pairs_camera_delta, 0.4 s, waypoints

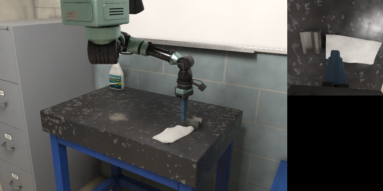R 176 95 1229, 1 95 32, -66 25 -71, 0. Camera 552, 0 -95 -32

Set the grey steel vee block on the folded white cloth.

position x=+12 y=-5 z=+9 rotation rx=-0.1 ry=+0.0 rz=+0.1 grip=+46
